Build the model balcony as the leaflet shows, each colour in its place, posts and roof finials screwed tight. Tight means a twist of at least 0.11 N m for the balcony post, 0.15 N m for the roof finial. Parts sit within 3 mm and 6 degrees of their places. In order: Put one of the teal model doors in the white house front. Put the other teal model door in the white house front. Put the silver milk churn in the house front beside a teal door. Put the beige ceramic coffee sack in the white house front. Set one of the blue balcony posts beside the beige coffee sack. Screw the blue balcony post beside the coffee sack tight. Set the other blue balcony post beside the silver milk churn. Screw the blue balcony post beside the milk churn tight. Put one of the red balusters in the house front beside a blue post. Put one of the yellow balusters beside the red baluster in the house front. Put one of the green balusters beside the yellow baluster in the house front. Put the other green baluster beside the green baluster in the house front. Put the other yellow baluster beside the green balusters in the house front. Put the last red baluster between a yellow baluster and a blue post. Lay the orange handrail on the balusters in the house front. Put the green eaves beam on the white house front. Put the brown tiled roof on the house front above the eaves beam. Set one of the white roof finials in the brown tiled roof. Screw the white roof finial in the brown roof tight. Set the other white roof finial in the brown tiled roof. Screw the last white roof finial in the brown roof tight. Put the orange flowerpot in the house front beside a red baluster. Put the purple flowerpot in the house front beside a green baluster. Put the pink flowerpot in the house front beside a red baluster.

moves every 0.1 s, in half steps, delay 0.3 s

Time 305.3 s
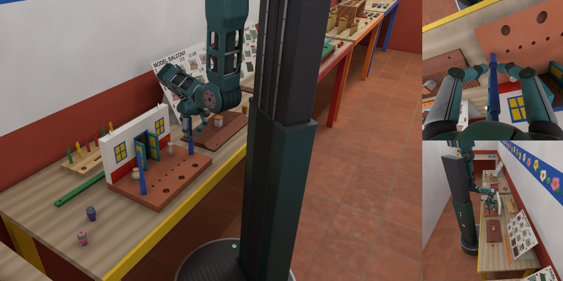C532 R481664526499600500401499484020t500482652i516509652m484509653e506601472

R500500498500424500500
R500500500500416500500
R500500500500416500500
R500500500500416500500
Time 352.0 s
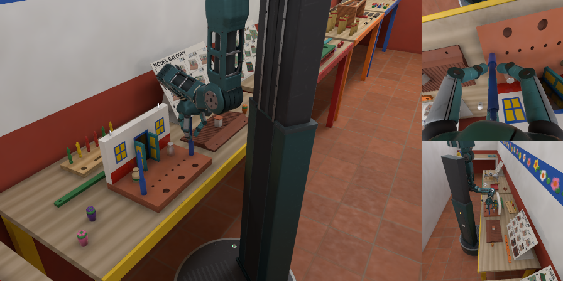C532 R480664525499600499405499467020t500482652i516509652m484509652e508601470

R500500500500416502500
R502498500500416500500
R500498500500416500500
R500500500500418502500
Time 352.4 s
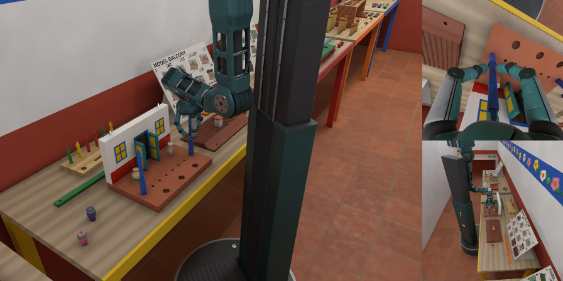C532 R480664525499600499441498419020t500482652i516509652m484509652e514600463

R502500500502430502500
R502500500502446502500
R502500500500470500500
hold
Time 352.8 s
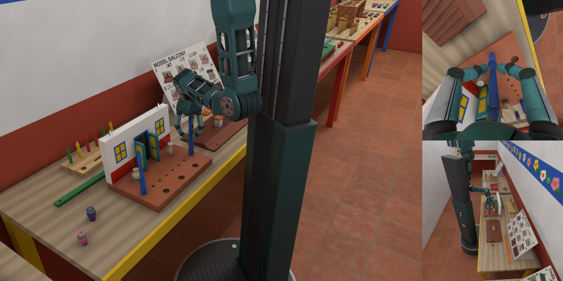C532 R480664525500600497500497400020t500482652i516509652m484509652e518599455

R500500500
Rt500502500i498499500m502499500
Rt500504500i496498500m504498500
hold
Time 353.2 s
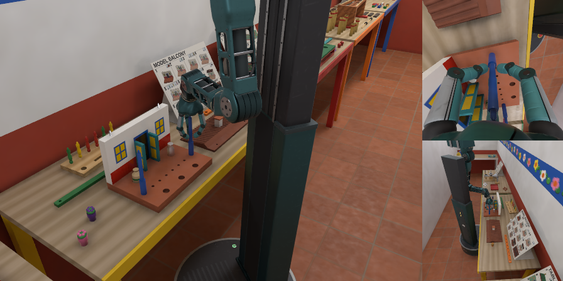C532 R480664525501600498526498403020t500482652i516509652m484509652e517598452

Rt500504500i496498500m504497500
Rt500504500i496498500m504497500
Rt500504500i496498500m504497500
R500500500500504500500t500501500i498499499m502499499
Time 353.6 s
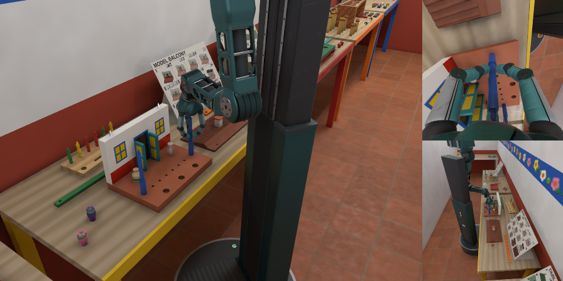C532 R480664525501600498525498403013t500485652i513507652m487508652e517598452

R500500500500518500500t500503498i494497496m506496496
R500500500500534500500t500507496i491495494m510494493
R500500500500552500500t500508496i490494494m511493493
R498500500500566500500t500508496
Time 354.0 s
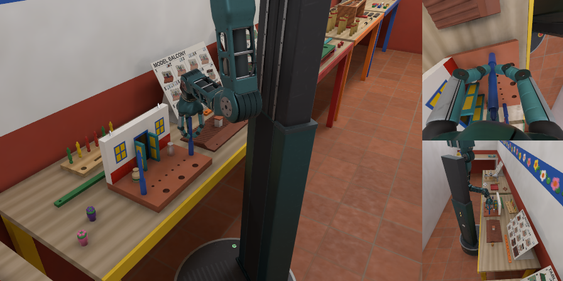C532 R480664525500600498524498403010t500487653i511506653m488507653e518598452

R498500500502570500500
R500500500500570500500
R500500502500570500500
R498500502500572498500
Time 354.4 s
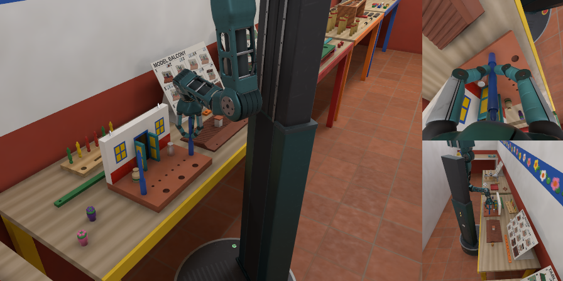C532 R480664525500600498481498402008t500487652i510506652m489506652e518599456

R498498502500572498500
R500498502498570500500
R500498502498570500500
R498498500500568500500
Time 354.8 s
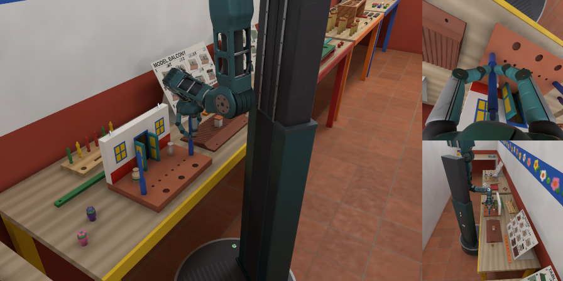C532 R480664525499600499433499425008t500488652i510506652m489506652e514600463

R498498500500558500500
R500498500498546500500
R500498500498526500500
hold
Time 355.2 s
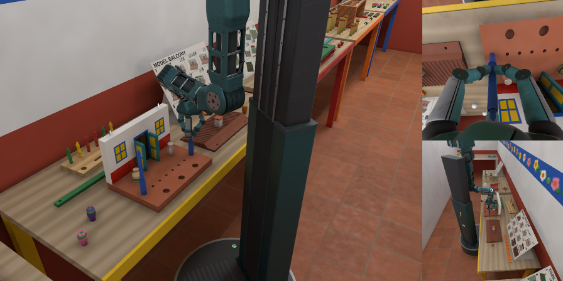C532 R480664525499600500405499468008t500488652i510506652m489506652e508601469

hold
Rt500505497i493496496m507495496
Rt500502499i498498499m503498499
Rt500499500i501500500m499500500
Rt500499500i501501500m499501500
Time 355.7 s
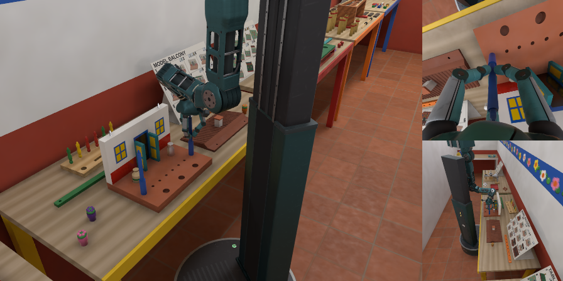C532 R480664525499600499401499484008t500488652i510506652m489506652e506601472

R500500500t500498500i501501500m498501500
Rt500498500i502501500
Rt500497500i503502500m497502500
hold
Rt500498500
Ri502501500m498501500
R500500500500496500500
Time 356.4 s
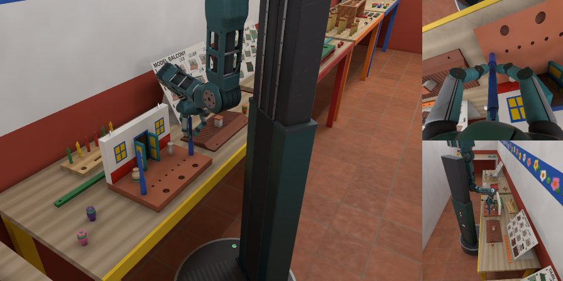C532 R480664525499600499401499483016t500483652i514508652m486508653e506601472

R500500500500478500500t500499500
R500500500500458500500
R502500500500438500500
R502500500500422500500
R500500500502416502500
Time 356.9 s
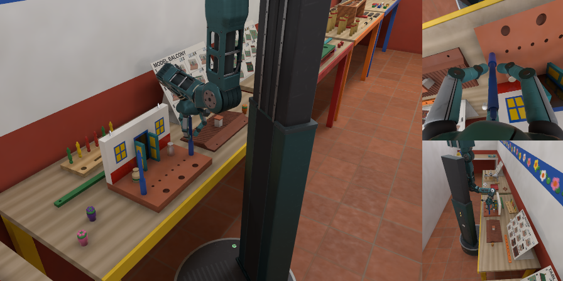C532 R480664525499600499403499477020t500482652i516509652m484509653e506601472

R500500498502416502500
R500500498500416500500
R500500500500416500500
R500500500500418502500
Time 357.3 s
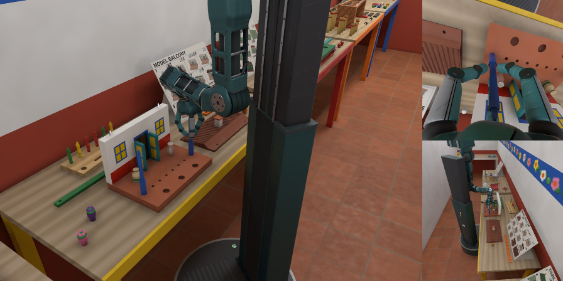C532 R480664525499600498429498429021t500481652i516509652m484509653e512601465

R500498500502420502500
R502500500502430502500
R502500500500446500500
R500500500500470500500
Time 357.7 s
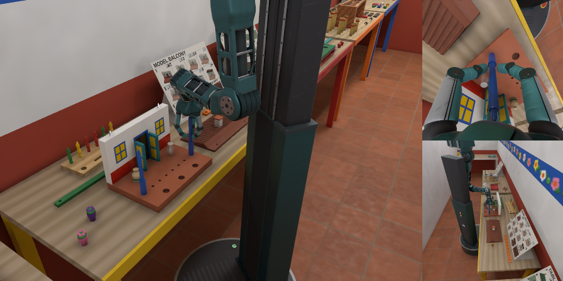C532 R480664525500600497485498401021t500481652i516509652m484509653e518599457

hold
hold
R502500500500500500500t500502500i498499500m503498500
Rt500504500i496498500m505497500
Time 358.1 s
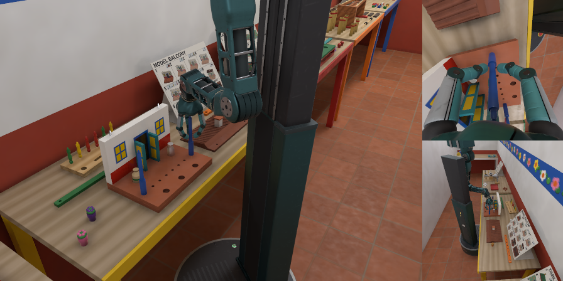C532 R480664525501600498524498403021t500481652i516509652m484509653e518598453

R500500500t500504500
Rt500504500i496498500m505497500
Rt500504500i496498500m505497500
Rt500504500i496498500m501499499
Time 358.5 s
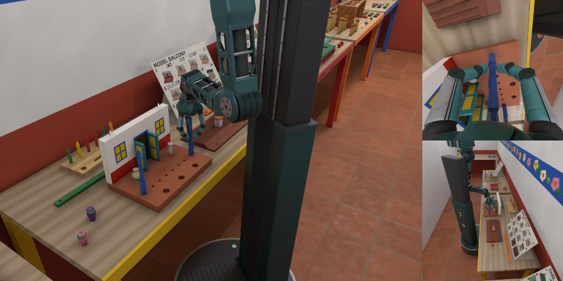C532 R480664525501600498525498403019t500482652i516509652m485509653e518598452

Rt500504498i494497497m507496496
Rt500513493i482489488m520489487
Rt500518489i476486482m526485482
hold
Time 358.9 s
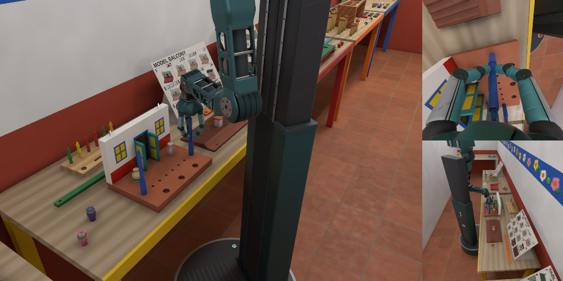C532 R480664525501600498525498403010t500487653i512507653m489506654e518598453

Rm524486483
Ri478487484
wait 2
R500498502500510500500
R500498502502520500500
R500498500502524500500
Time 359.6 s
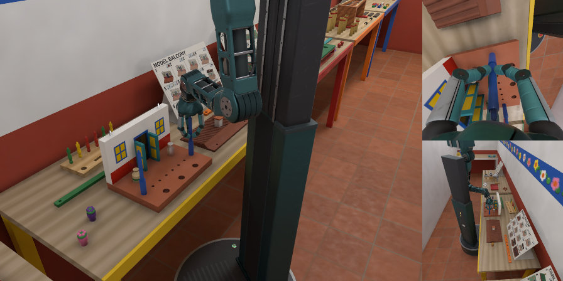C532 R480664525501600498525498403006t500488652i510506652m490506652e518598453

R500498500500524500500t500519488i475486480m527485479
R500498502500524500500t500517490i478487484m524486483
R500498502500524500500
R500498500500524500500
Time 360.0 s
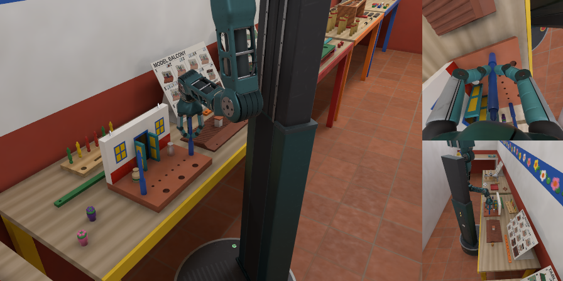C532 R480664525500600499513499401006t500488652i510506652m490506652e518598453

R500498500500524500500t500519489i475486481m527485480
R500498502500524500500t500518489i476486482m525485481
R500498502500524500500t500517490i478487484m523486483
R500498500500524500500t500518489i476487482m525485481
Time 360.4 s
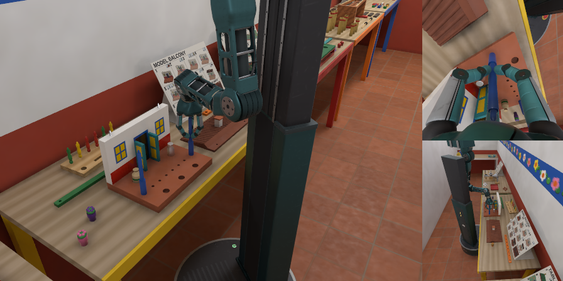C532 R480664525500600499495499400006t500488651i510506652m490506652e518599455

R500498500500524500500t500520487i473485479m528484478
R502498500500524498500t500517490i478487484m524486483
R502498500500524498500
R500498500500524500500t500518489i476487482m525485481
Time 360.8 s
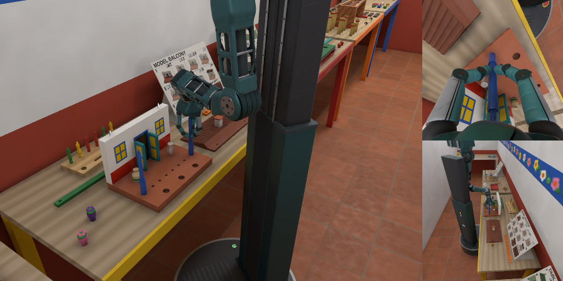C532 R480664525499600499477499403006t500488651i510506652m490506652e518599458

R500496502500524500500t500517490i477487484m524486483
R502496500500524500500i478487484
R502498500500524500500
R500498500500524500500
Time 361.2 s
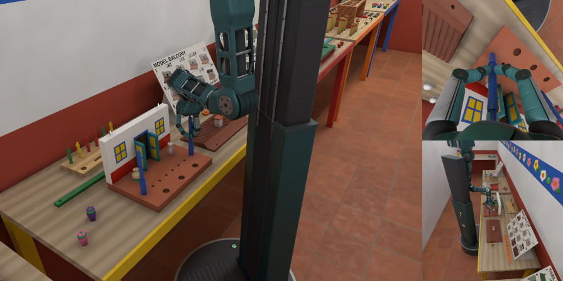C532 R480664525499600499457499410006t500488651i510506652m490506652e517600460

R500498500500524498500t500519489i475486481m527484480
R500498500500524498500t500518489i476486482m525485481
R500496500500524500500t500517490i478488484m524486483
R500496500500524500500i478488484
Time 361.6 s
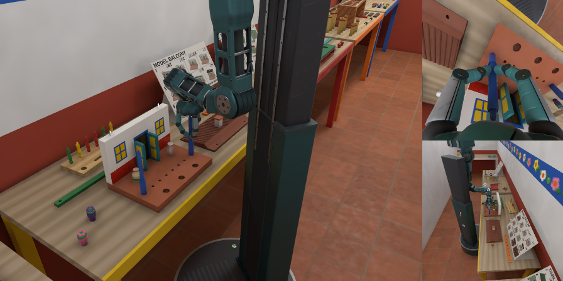C532 R480664525499600499441499419006t500488651i510506652m490506652e515600462

R500496500498524500500i477488484
R500496500498524500500
R500496502500524500500
R500498500500524500500
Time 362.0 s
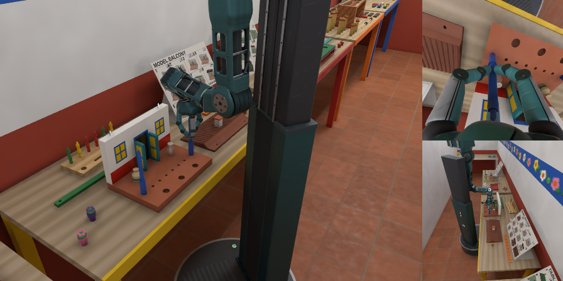C532 R480664525499600499429499429006t500488651i510506652m490506652e513601465

R500498500500524500500
R500496500500524500500
R500496500500524500500
R500496500500524500500
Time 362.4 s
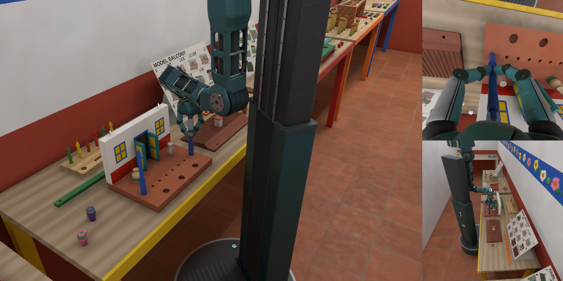C532 R480664525499600499417498444006t500488651i510506652m490506652e511601467

R500496500500524500500
R500496500500524500500
R500496500500524500500
R500496500500524498500
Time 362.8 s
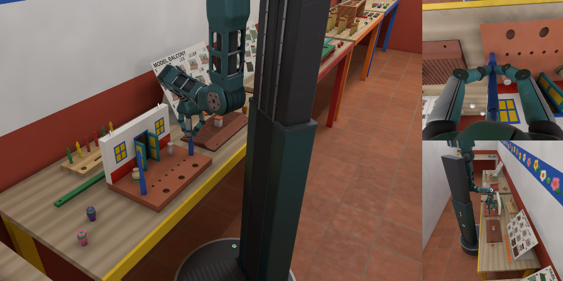C532 R480664525498600500408498462006t500488651i510506652m490506652e509601469

R500496500500522498500
R500496500498514500500
hold
hold
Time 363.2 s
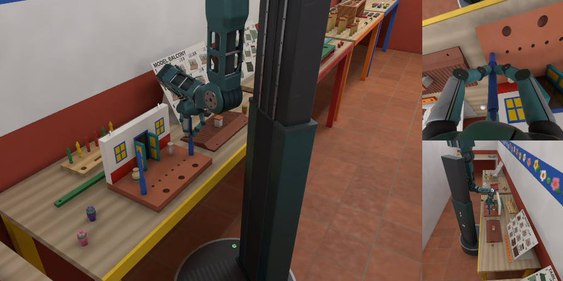C532 R480664525499600500403499477006t500488651i510506652m490506652e507601471

hold
hold
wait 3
Rt500509496i488493493m513493493
Rt500499500i499500500m501500500
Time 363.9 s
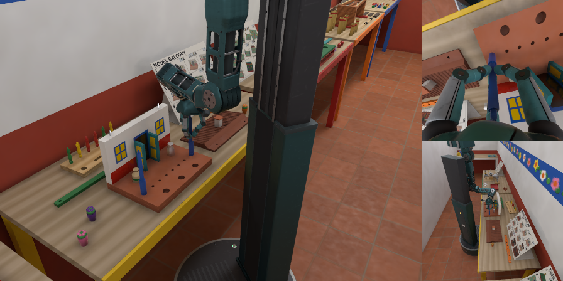C532 R480664525499600499401499483006t500488651i510506652m490506652e506601472

Ri501500500m499500500
R502496500t500499499i501501499m499501499
Rt500499499i501501499m499501499
Rt500498499i502501499m498501499
Rt500497500i503502500m497502500
Rt500498500i502501500
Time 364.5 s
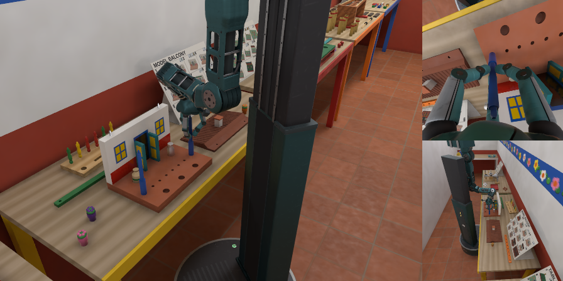C532 R480663525499600499401498483011t500486652i513507652m488507653e506601472

Rt500498501i502501500m497502500
Ri501501500
R500500500500490500500t500498501
R498500500500468500500
R500500500500446500500
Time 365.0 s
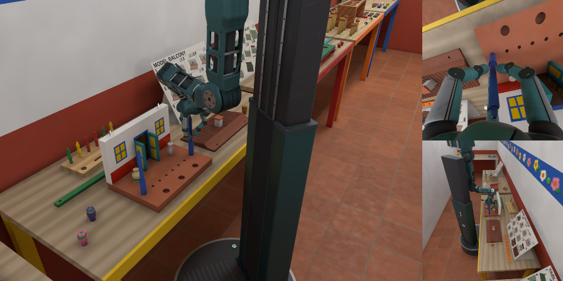C532 R480663525499600499401499483018t500483652i515509652m485509652e506601472

R500500500502430500500
R500500498502420500500
R502498498500416500500
R502498500500416502500
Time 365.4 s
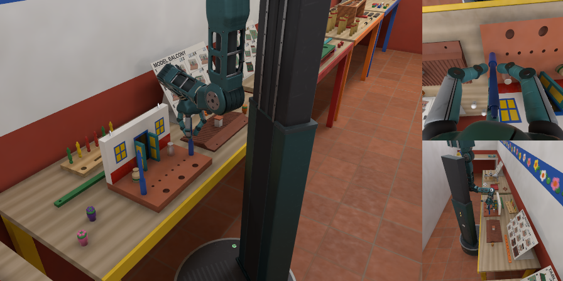C532 R480663526499600499408498462020t500481652i516509652m484509652e508601470

R502500500500416502500
R500502500500416500500
R500502500502416500500
R500500500502424502500
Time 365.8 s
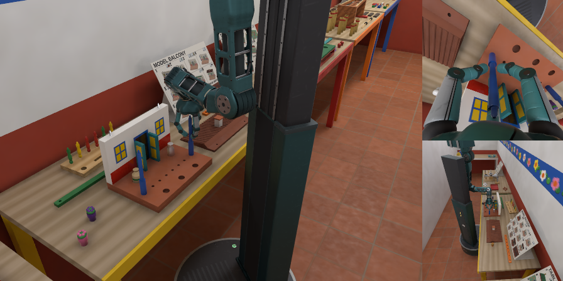C532 R480663525499600498455498411020t500481652i516509652m484509652e515600462

R500500498500438502500
R500500500500458502500
hold
R500500500500496500500
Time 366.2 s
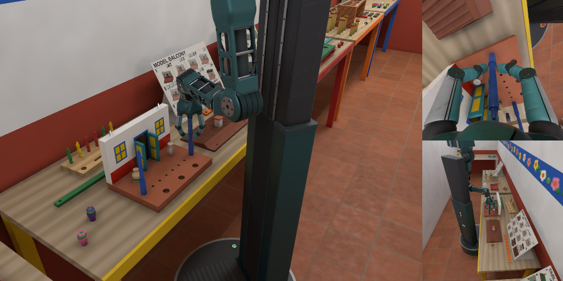C532 R480664525501600498507498400020t500481652i516509652m484509652e518598454

hold
Rt500505500i497498500m504498500
hold
Rt500505500i497498500m504498500
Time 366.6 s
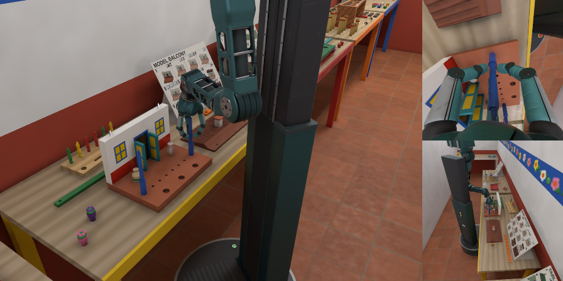C532 R480664525500600498525498403020t500481652i516509652m484509652e518598452

Rt500505500i496498500m504498500
Rt500500501m504498500
Rt500499500i496498500m504498500
Rt500507497i494496497m507496496
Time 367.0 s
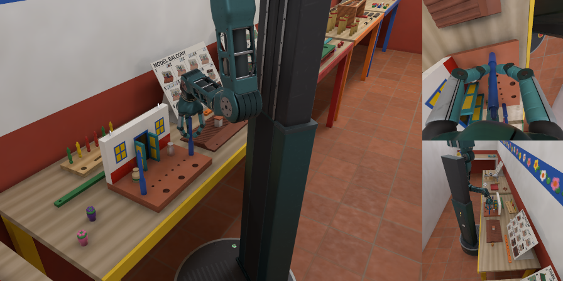C532 R480664525500600498525498403012t500486653i513507652m488507652e518598452

Rt500518490i482489487m519489486
Rt500525485i473484478m528484477
hold
hold
Rt500524485i473484479m527484478
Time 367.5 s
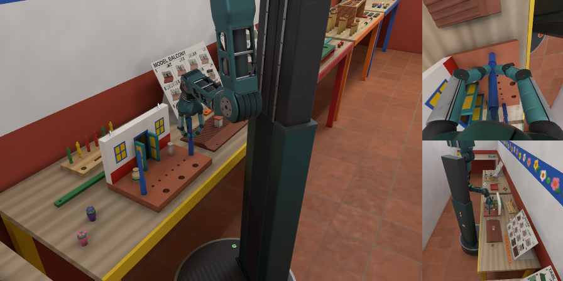C532 R480664525500600498525498403007t500488653i511506652m490506652e518598452

Ri473484478m528484477
Rt500525484i472484477
R500500500m529483476
Ri471483476m529483475
Rt500526483i471483475m530482474
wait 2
R500500500500510500500
R500500500500520500500
R500500500500524500500
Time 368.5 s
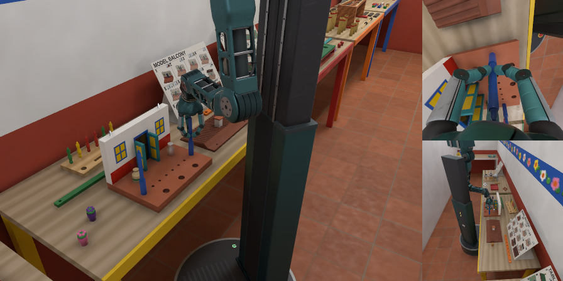C532 R480664525500600498525498403006t500489652i510506651m490506651e518598452

R500500500500524500500
R500500500500524500500
R500500500500524500500
R500500500500524498500
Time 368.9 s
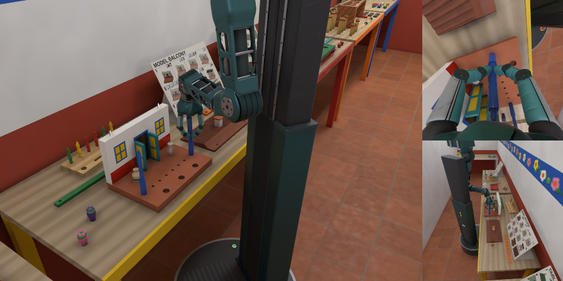C532 R480664525500600498513498401006t500489652i510506651m490506651e518598453

R500500500500524498500
R500498500500524500500
R502498500500524500500
R500500500500524500500
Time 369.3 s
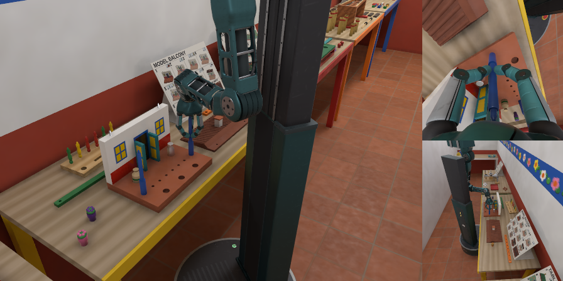C532 R480664525500600499493499400006t500489652i510506651m490506651e518599455

R500498500500524500500
R500498500500524500500i471482476m529482475
R500498500500524500500
R500498500500524500500
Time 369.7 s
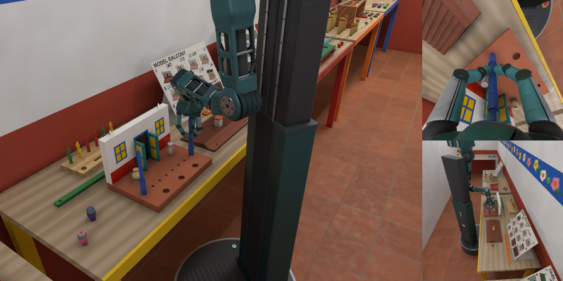C532 R480664525499600499475499403006t500489652i510506651m490505651e518599458

R500498500500524500500
R500498500498524500500
R500498500498524498500i471482475m529482474
R500498500500524498500i471482475m529482474
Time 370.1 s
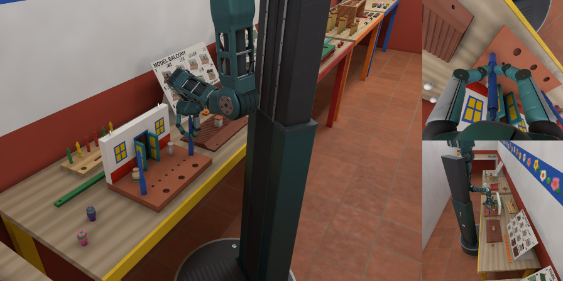C532 R480664525499600499459499409006t500489652i510506651m490506651e517600460

R500500500500524500500i471482475m529482474
R500500500500524500500i471482475m529482475
R500500500500524500500i471482475m529482475
R500498500500524500500i471482475m529482475
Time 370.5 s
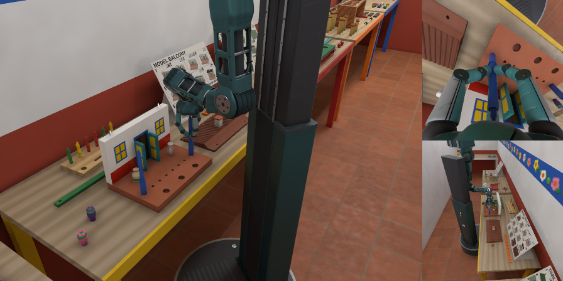C532 R480664525499600499441499419006t500489652i510506651m491505651e515600463

R500498500500524500500i471482475m529482475
R500498500500524500500i471482475m529482475
R500498500500524500500i471482475m529482475
R500498500498524500500i471482475m529482475
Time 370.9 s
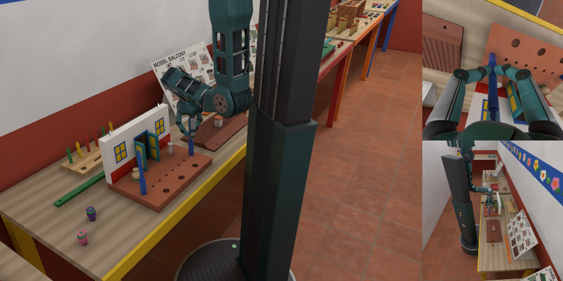C532 R480664525499600499427499431006t500489652i510506651m491505651e513601465

R502498500498524500500i471482475m529482475
R502498500500524500500i471482475m529482475
R500498500500524500500i471482475m529481475
R500498500500524500500i471482475m529481475
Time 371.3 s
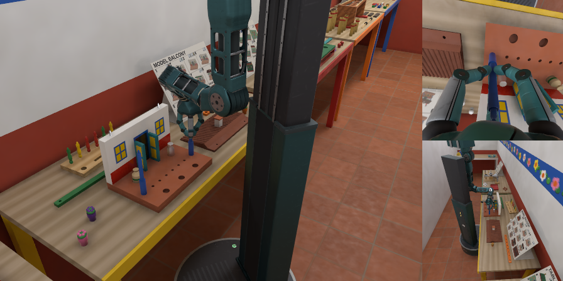C532 R480664525499600499417499444006t500489652i510506651m491505651e511601467

R502498500500524500500i471482475m529481475
R502498500500524500500i471482475m529481475
R500498500500524500500i471482475m529481475
R500498500498524500500i471481475m529481475
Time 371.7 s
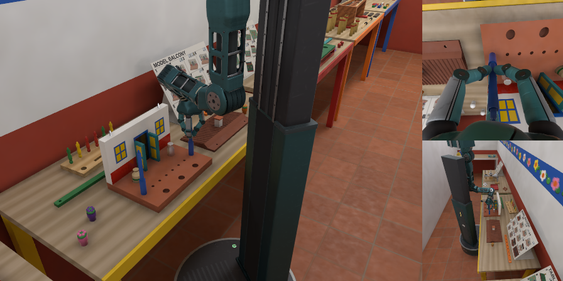C532 R480664525498600500408499462006t500489652i510506651m490505651e509601469

R500498500498522500500i472481475m529481475
R500498500500514500500i472481475m529481475
Ri472481475m529481475
Ri471481475m529481475
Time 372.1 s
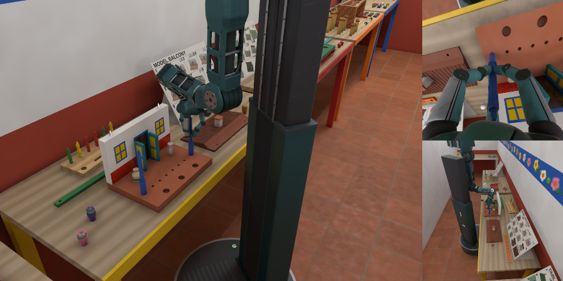C532 R480664525498600500402498479006t500489652i510506651m490505651e507601471

Ri472481475m529481475
Rt500520489i478485483m523485483
Rt500507496i492494495m508494495
Rt500499500i501500500m499500500
Rt500499500
Rt500499500i501501500m499501500
Rt500498499i501501499m499501499
Rt500496499i503502499m497502499
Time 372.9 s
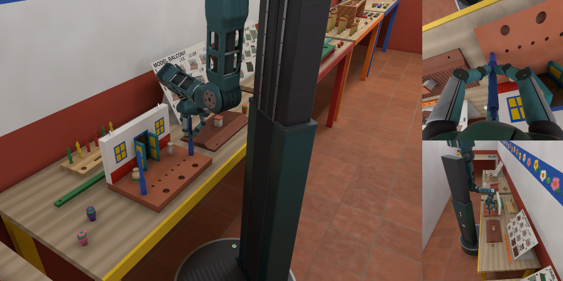C532 R480664525498600500401498483009t500487652i512507652m489506652e506601472

hold
Rt500498500i502501500
Rt500499501i501501501m498501501
R500500500500498500500t500499501
R500500500500480500500
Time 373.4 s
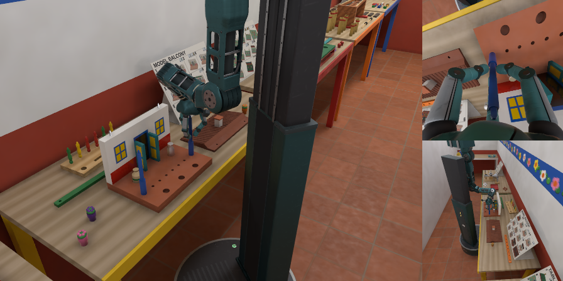C532 R480664525498600500401498483017t500483651i515509651m486508651e506601472

R500500500500458500500
R500500500500436500500i501500500
R500500498500422500500m499500500
R500500498502418500500
R502500500502416500500
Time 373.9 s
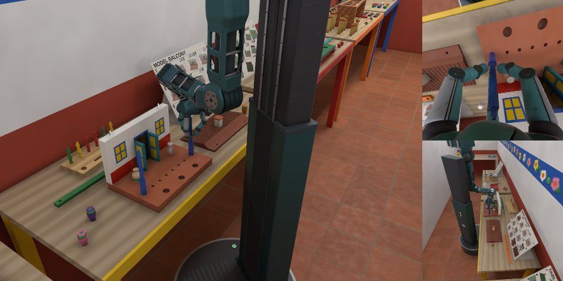C532 R480664525498600499405498468019t500482652i516509652m485509652e508601470

R502500502500416500500
R500498502500418502500
R500500500500416502500
R502502498502418500500
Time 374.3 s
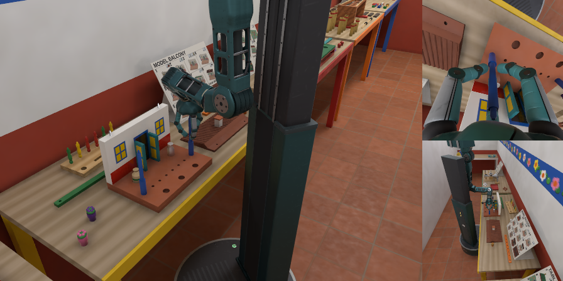C532 R480664525499600499435499424020t500482652i516509652m484509652e514600463

R502500498502430500500
R500498500500446502500
R500500502500470502500
hold
